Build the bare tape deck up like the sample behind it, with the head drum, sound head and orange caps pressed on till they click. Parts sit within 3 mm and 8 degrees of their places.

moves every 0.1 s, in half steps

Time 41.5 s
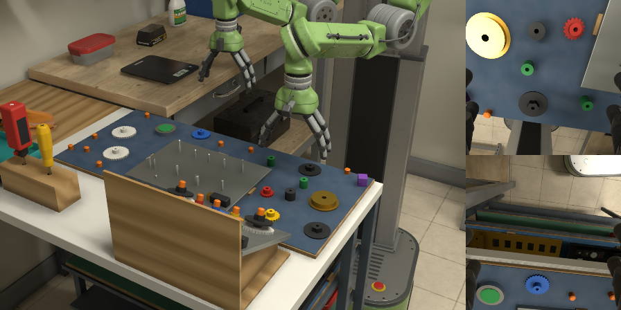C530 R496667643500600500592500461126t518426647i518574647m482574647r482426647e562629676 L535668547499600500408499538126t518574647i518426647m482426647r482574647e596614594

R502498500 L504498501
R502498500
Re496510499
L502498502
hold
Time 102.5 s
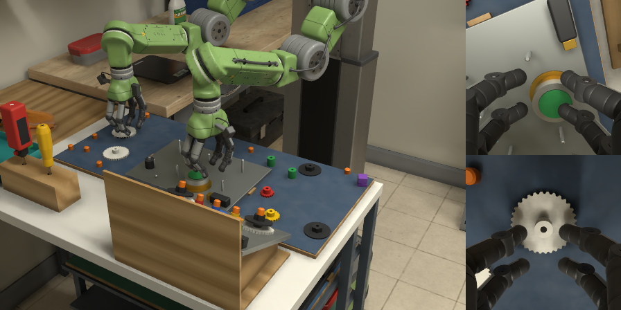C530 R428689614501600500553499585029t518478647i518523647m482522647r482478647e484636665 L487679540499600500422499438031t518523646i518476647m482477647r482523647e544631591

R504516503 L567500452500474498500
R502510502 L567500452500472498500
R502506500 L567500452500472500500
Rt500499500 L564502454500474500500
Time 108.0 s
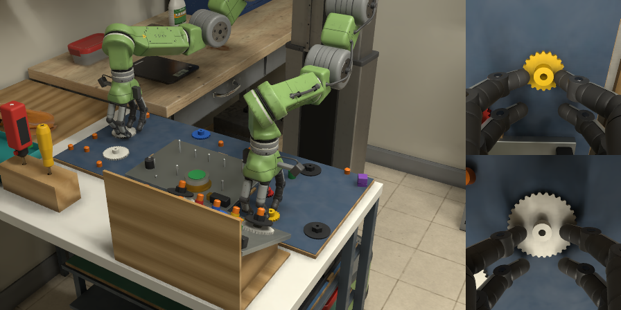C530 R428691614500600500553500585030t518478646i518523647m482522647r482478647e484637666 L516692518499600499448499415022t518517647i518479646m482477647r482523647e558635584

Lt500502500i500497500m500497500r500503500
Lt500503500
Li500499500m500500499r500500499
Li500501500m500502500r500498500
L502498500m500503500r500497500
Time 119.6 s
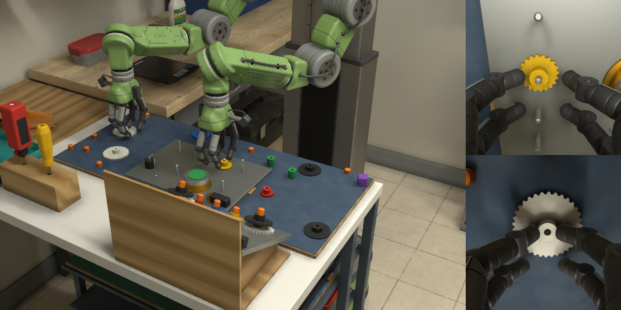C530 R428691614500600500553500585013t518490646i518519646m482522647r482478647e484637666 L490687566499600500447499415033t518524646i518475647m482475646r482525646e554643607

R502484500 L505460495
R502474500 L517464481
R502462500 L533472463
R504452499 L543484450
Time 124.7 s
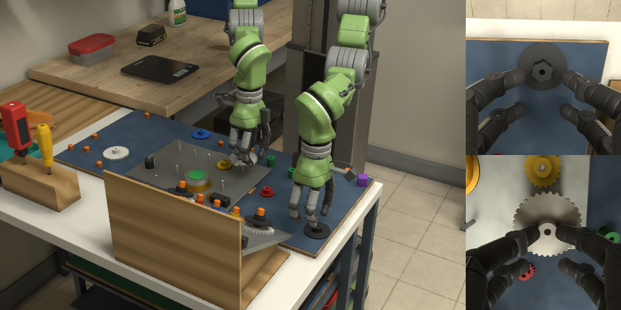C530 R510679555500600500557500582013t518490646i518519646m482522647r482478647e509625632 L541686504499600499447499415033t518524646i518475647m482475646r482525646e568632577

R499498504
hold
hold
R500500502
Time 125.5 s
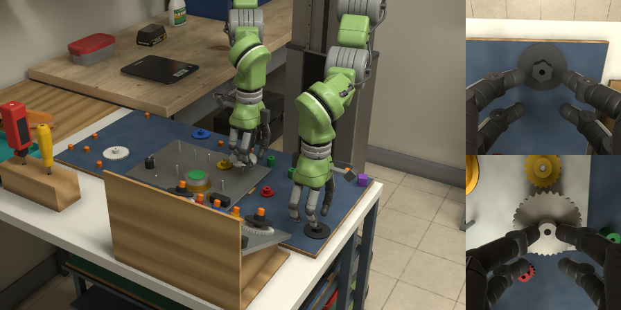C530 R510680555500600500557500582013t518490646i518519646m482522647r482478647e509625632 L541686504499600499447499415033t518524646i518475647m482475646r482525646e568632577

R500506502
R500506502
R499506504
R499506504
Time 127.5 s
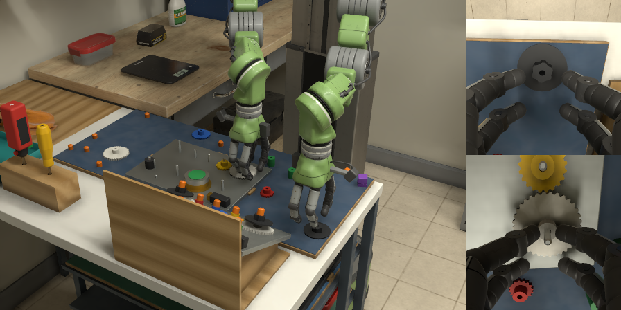C530 R510689555500600500557500582012t519490646i518519646m482522647r482478647e509627632 L541686504499600499447499415033t518524646i518475647m482475646r482525646e568632577

R501502504
hold
R500498502
hold
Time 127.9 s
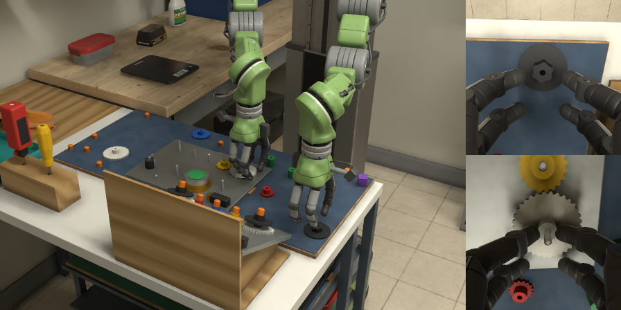C530 R510688555500600500557500582012t519490646i518519646m482522647r482478647e509627632 L541686504499600499447499415033t518524646i518475647m482475646r482525646e568632577

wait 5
R501500504t500503499i500496499
Rt500499500i500500501
Ri500501500m500501500r500499500
Rt500498500i500502500m500502500r500498500
Rt500498500i500502500m500503500r500497500
Rt500497500i500504500m500504500r500496500
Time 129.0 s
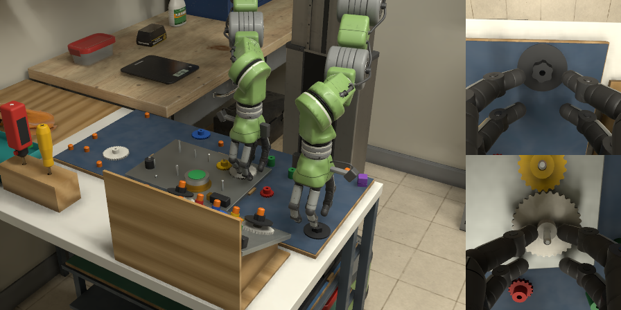C530 R510689555500600500557500582017t519488646i518521646m482524647r482476647e509627632 L541686504499600499447499415033t518524646i518475647m482475646r482525646e568632577

Rt500488500i500505500m500505500r500496500
Rt500486500i500503500m500502500r500498500
Rt500486500m500499500r500501500
Rm500497500r500503500
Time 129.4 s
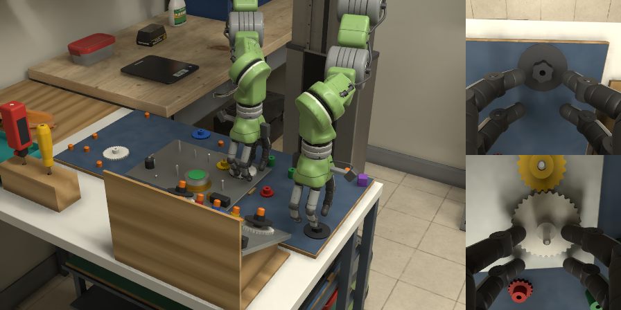C530 R510689555500600500557500582034t519475646i518524646m482527647r482473647e509627633 L541686504499600499447499415033t518524646i518475647m482475646r482525646e568632577

Rt500498500m500499500r500501500
Rt500508499i500491498m500492498r500509498
R500492502t500516496i500482494m500483494r500518494
R498482502t500520493i500475490m500475490r500525490
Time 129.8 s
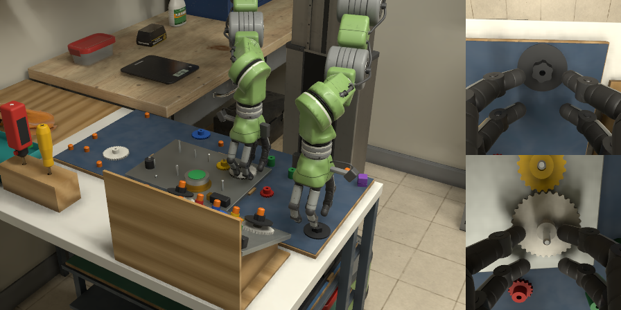C530 R510689555500600500557500582028t519477646i518521645m482522646r482478646e509627632 L541686504499600499447499415033t518524646i518475647m482475646r482525646e568632577

R497466504t500515495i500480493m500481493r500519493
R495452507t500490504i500511504m500512505r500487505
R486452524i500517506
R475468551t500486505i500518505
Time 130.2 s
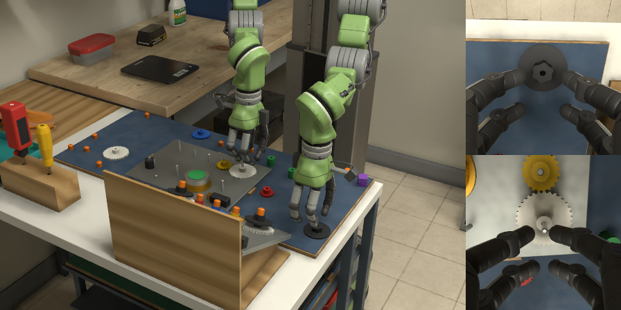C530 R510681556500600499557500582012t519485644i518513644m482512643r482488643e509627634 L541686504499600499447499415033t518524646i518475647m482475646r482525646e568632577

R466486569500498500500t500495501i500506501
R461494575t500499500
R461498577502498500500i500498499 L501500506500502500500
R461498577502498502500 L501504506500506500500
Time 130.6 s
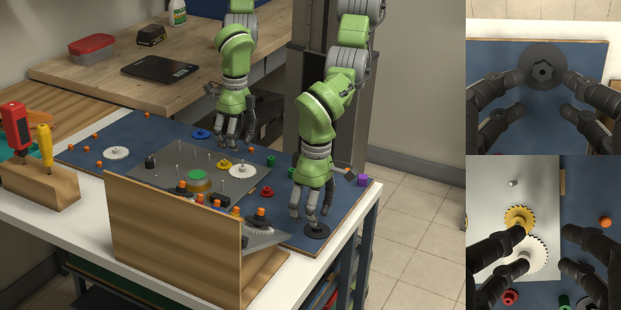C530 R501678572501600499556501583032t519477647i518524647m482522646r482478647e506634648 L541686504499600499447499415033t518524646i518475647m482475646r482525646e568633577

R461498577i500499500 L499510506500512500500
R463500577502498500500i500499500 L499514506500516500500
R465502577 L499514506500512500500
R463504577502498500500 L499514506498508500500
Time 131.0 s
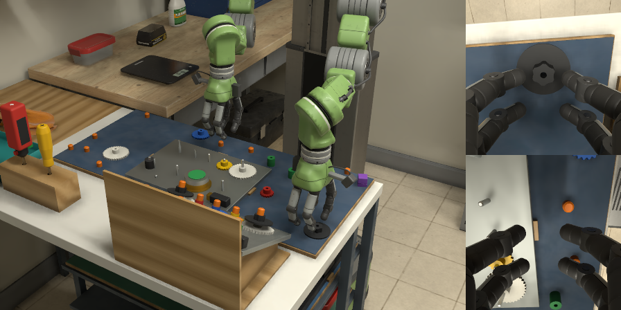C530 R493678589500600499555501583031t519477647i518523647m482522646r482478647e505637663 L541689505499600500439499421033t518524646i518475647m482475646r482525646e568633577

R463510575 L499512506
R466522571502498500500 L499512504500502500500
R469530564
R473530554 L500500502
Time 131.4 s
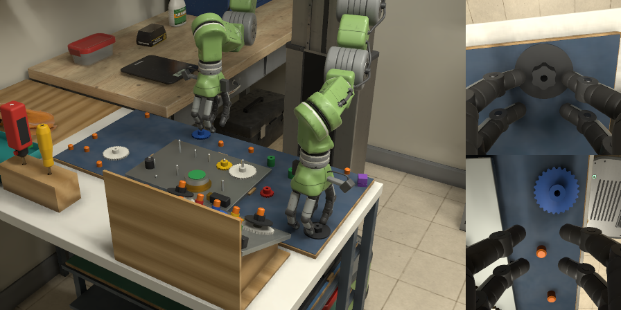C530 R486682604500600499554501584031t519477647i518523647m482522646r482478647e505640676 L541692505499600499437499422033t518524646i518475647m482475646r482525646e568633578

R479526541
R488516526 L500500502
R493508515
hold
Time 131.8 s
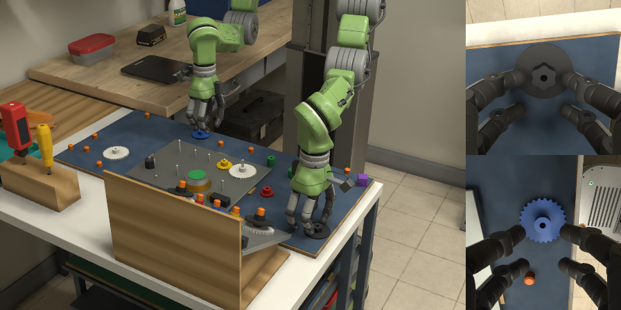C530 R483686610500600499554500584031t519477647i518523647m482522646r482478647e506642681 L541692505500600499437499422033t518524646i518475647m482475646r482525646e568633578

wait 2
Li500501500
hold
R502500500
hold
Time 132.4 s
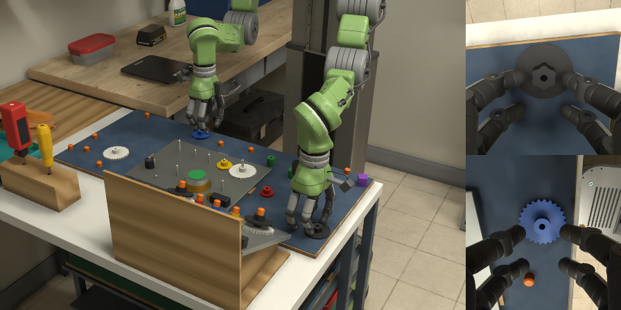C530 R483686610500600500554500584031t519477647i518523647m482522646r482478647e506642681 L541692505500600499437499422033t518524646i518475647m482475646r482525646e568633578

R500500502
hold
hold
R500502502 L500498502
R500506500
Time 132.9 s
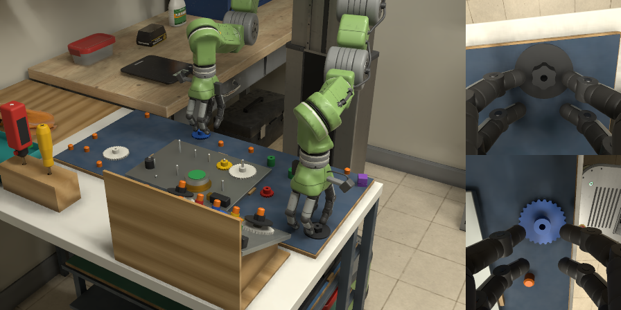C530 R483687610500600500554500584031t519477647i518523647m482522646r482478647e506642681 L541692505500600499437499422033t518524646i518475647m482475646r482525646e568633578

R500510500 L502498502
R500510502
R500512502498498500500
R502512502
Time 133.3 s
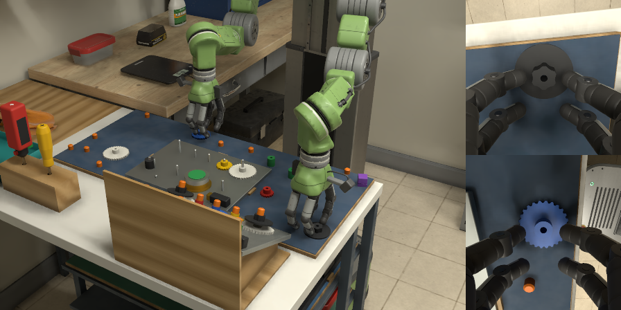C530 R483689609500600499553500584031t519477647i518523647m482522646r482478647e507643681 L541692505499600499437499422032t518524646i518476646m482475646r482525646e568633578

R502510502
R502508502
hold
Li500499500
hold
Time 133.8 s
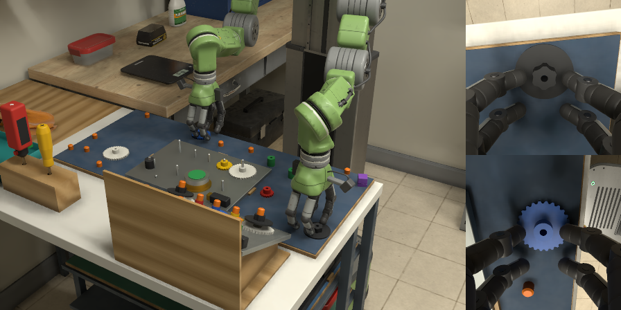C530 R483691609500600499553500585031t519477647i518523646m482522646r482478647e507643682 L541692505499600499437499422033t518524646i518476646m482475646r482525646e568633578

hold
Lt500491501i500505501
Li500510497
Lt500490500i500510497
Lt500493499i500507497
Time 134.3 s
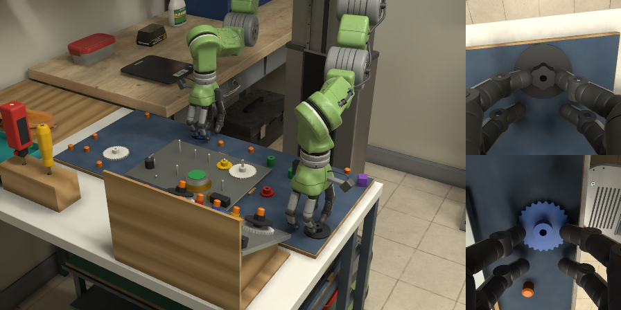C530 R483691609500600499553500585031t519477647i518523646m482522646r482478647e507643682 L541692505499600499437499422019t518517648i518482645m482475646r482525646e568633578

Lt500490498i500505498
Lt500488496
Lt501487495
Lt501488495
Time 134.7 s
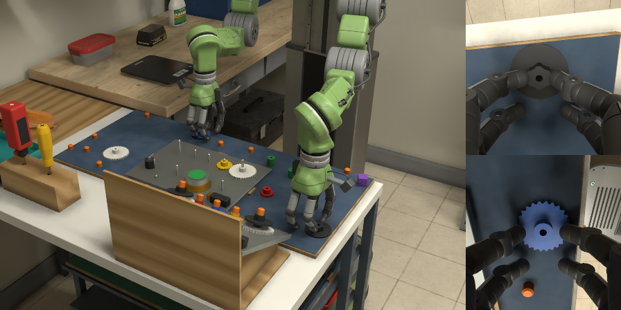C530 R483691609500600499553500585031t519477647i518523646m482522646r482478647e507643682 L541692505499600499437499422017t518512647i518479645m482475646r482525646e568634578

Li500508498
Lt500492496
hold
hold
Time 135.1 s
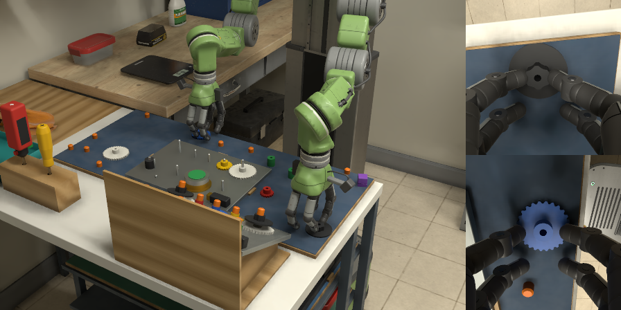C530 R483691609500600499553500585031t519477647i518523646m482522646r482478647e507643682 L541692505499600499437499422016t519510646i518478646m482475646r482525646e568633578

Rt500509501i500494500
Ri500492499
Rt500509500
Rt500510499
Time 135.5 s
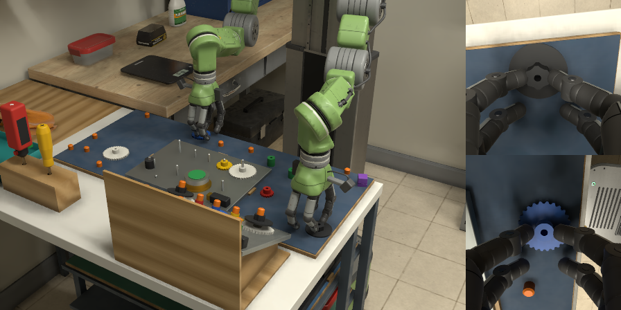C530 R483691609500600499553501585016t519485647i518517646m482522646r482478647e507643682 L541692505499600499437499422016t519510646i518478646m482475646r482525646e568633578

Rt499511498
Rt499512497i500497500
Rt499511496
Rt500509496
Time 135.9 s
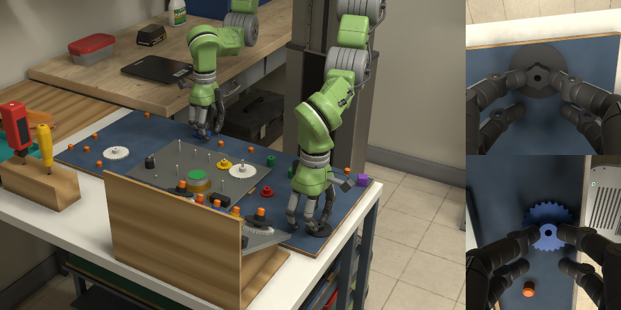C530 R483691609500600499553501585012t518491647i518519647m482522646r482478647e507643682 L541692505499600499437499422016t519510646i518478646m482475646r482525646e568633578

Rt501506496
Rt501504495
R501502504500500500500t501502496
hold
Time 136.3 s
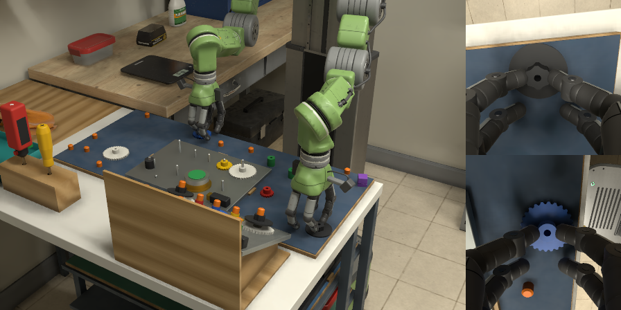C530 R483691610500600499553500585013t519489645i518518646m482522646r482478647e507643682 L541692505499600499437499422016t519510646i518478646m482475646r482525646e568633578

R500500502 L500496502
Rt499500502 L500490502
Rt499502502 L500480502
Rt499504502 L500464502
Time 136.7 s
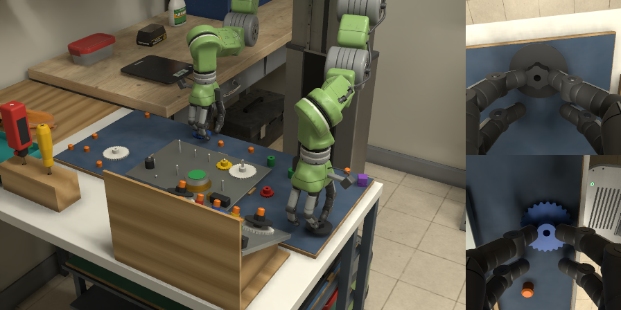C530 R483691609500600500553500585014t518489647i518518647m482522646r482478647e507643681 L541689505499600499437499422017t519510646i518478646m482475646r482525646e568633578

Rt499504502 L497450506
L489446518500498500500
Rt500502499 L478452535500496500500
L463470553500496498500
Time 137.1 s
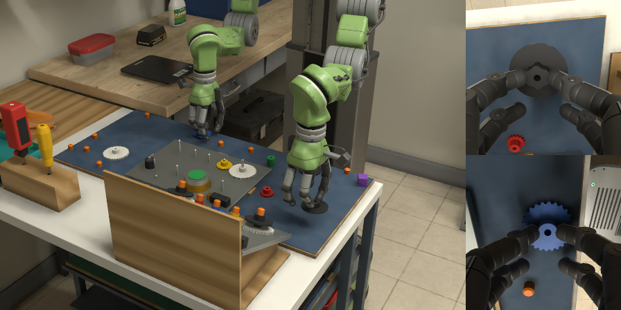C530 R483691609500600499553501585013t518490648i518519647m482522646r482478647e507643681 L538678510499600498439498421016t519510646i518478646m482475646r482525646e567633580

L453490565502496498500
L450498571502494500500
Rt501499498 L450500571
Rt501497497 L450500571500496500500
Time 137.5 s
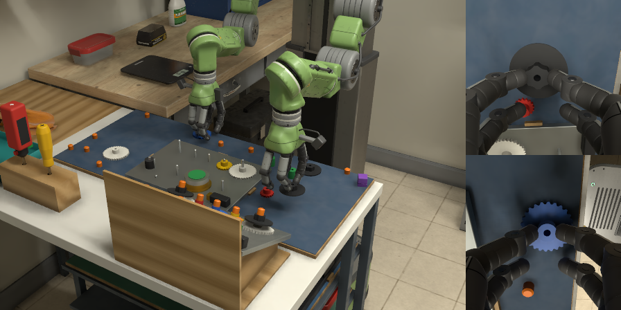C530 R483691609500600499553501585014t518488647i518518647m482522646r482478647e507643681 L526678525499600498441498419016t519510646i518478646m482475646r482525646e564637588

Rt501496497 L452502571502496500500
Rt501498498 L452502569502496500500
Rt500502500 L452502567502494500500
Rt499504501 L452500569
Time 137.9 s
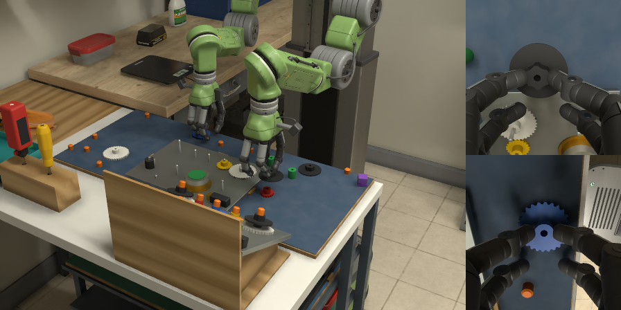C530 R483691610500600499553500585014t519486645i518516646m482522646r482478647e507643681 L516679540499600499445499417016t519510646i518478646m482475646r482525646e562640596

Rt499506502 L452500571500496500500
Rt498506502 L452498567500496500500
Rt498506501 L455498565502496500500
Rt498507500 L462500559
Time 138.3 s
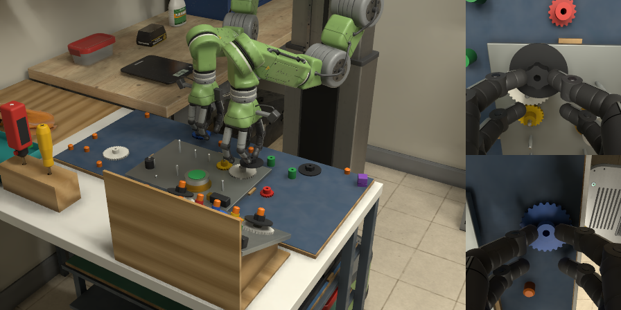C530 R482691609500600499553501585013t518489648i518518647m482522646r482478647e507643681 L506678553500600498447498415016t519510646i518478646m482475646r482525646e560641603

Rt499506498 L469502550
Rt501505496 L478502535
L487500520
L494500509
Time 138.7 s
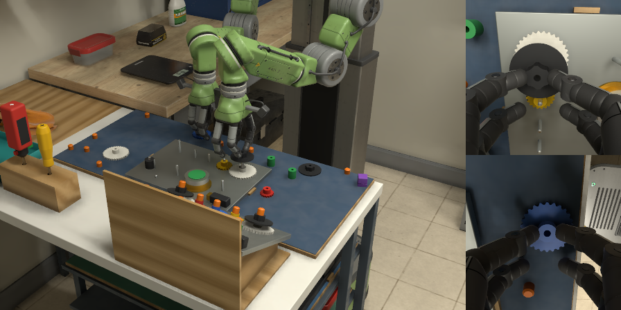C530 R482691609500600499553501585013t518490647i518518647m482522646r482478647e507643681 L501679561500600499447499415016t519510646i518478646m482475646r482525646e558642606

Rt501498499
Rt501497499
hold
hold
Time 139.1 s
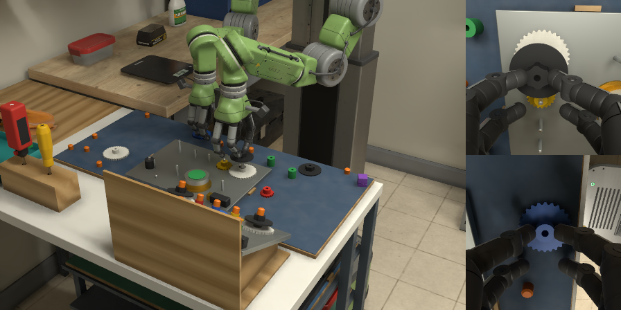C530 R483691610500600499553500585015t519486646i518517647m482522646r482478647e507643681 L500679561500600499447499415016t519510646i518478646m482475646r482525646e558642606

Rt500502500
Rt500505501
Rt499507501 L500500498
Rt498507501
Rt498508499 L502498500
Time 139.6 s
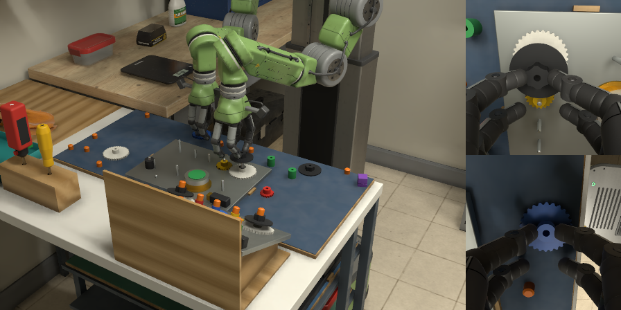C530 R482691609500600499553501585013t518489648i518518647m482522646r482478647e507643681 L500679560500600499447499415016t519510646i518478646m482475646r482525646e558642605

Rt498507498
Rt499505495
Rt500500496
Rt502497498 L504498501
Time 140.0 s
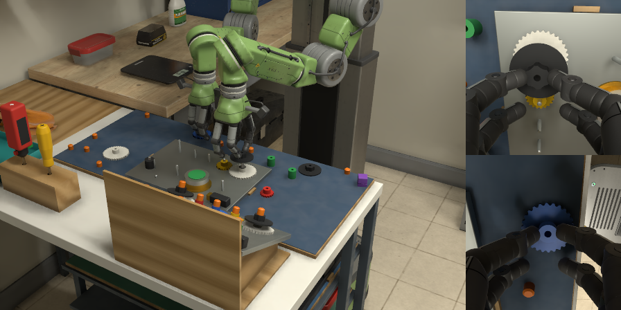C530 R482691609500600499553501585013t517490646i518519647m482522646r482478647e507643681 L500679560500600499447499415016t519510646i518478646m482475646r482525646e558642605

Rt503497499 L504500499
Rt504498500
Rt503501501 L502500498
Rt501504502 L505500497
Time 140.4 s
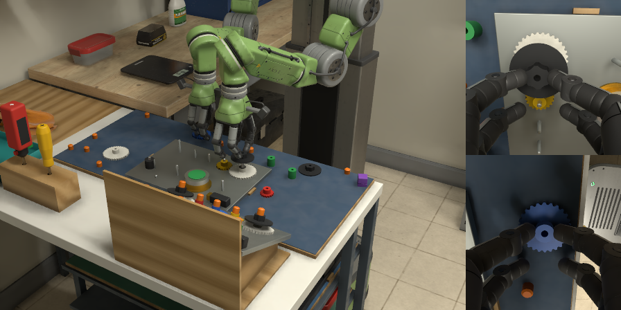C530 R483691610500600499553500585015t521486646i518516646m482522646r482478647e507643681 L501679560499600499447499415016t519510646i518478646m482475646r482525646e558642605

Rt498507501
Rt495508500
Rt495508499
Rt495506497
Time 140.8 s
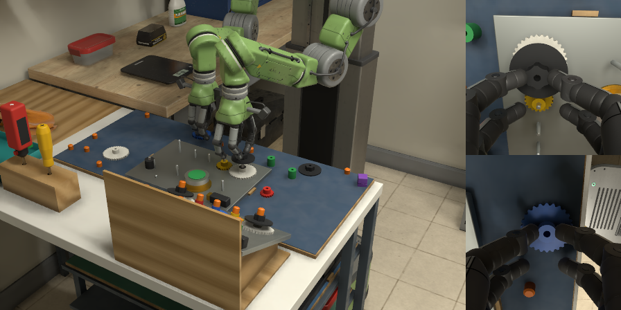C530 R482691609500600499553501585013t518490648i518519647m482522646r482478647e507643681 L501680559500600499447499415016t519510646i518478646m482475646r482525646e559642605

Rt497504495
Rt499498496
L500498502
L500500502
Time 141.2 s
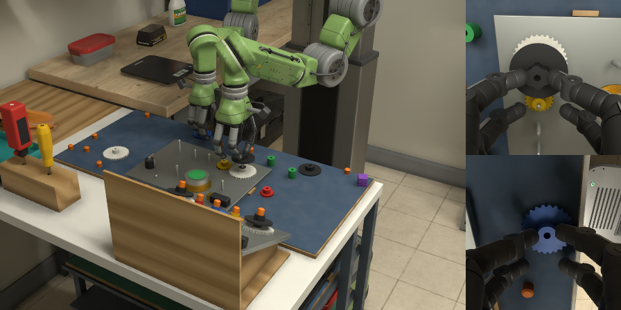C530 R483691610500600499553500585014t515488645i518518647m482522646r482478647e507643681 L501679560499600499447499415016t519510646i518478646m482475646r482525646e559642605

Rt505501502 L500502502
Rt505505502 L500504500
Rt505506502 L502504500
Rt505506500 L502504502
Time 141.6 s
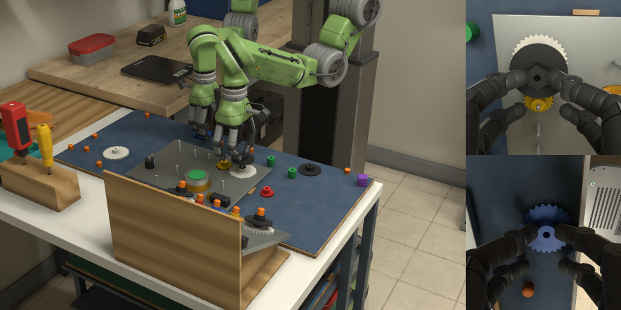C530 R483691609500600499553501585013t520489648i518518647m482522646r482478647e507643681 L501680559500600499447499415016t519510645i518478646m482475646r482525646e559642605

Rt503505499 L502506502
Rt500504498 L502506502
L500506502
L500508502
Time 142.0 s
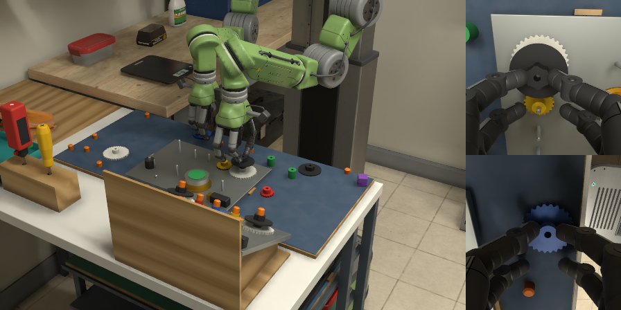C530 R482691609500600499553501585013t522490648i518519647m482522646r482478647e507643681 L501682560500600499447499415016t519510645i518478646m482475646r482525646e559643606

L502508500
L502506500
L502504500
L502506500
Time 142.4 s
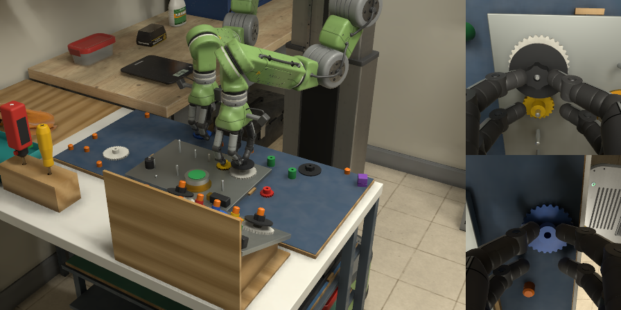C530 R482691609500600499553501585013t521490648i518519647m482522646r482478647e507643681 L501684560500600499447499415016t519510645i518478646m482475646r482525646e559643606

L502506502
L502506502
hold
L502502502
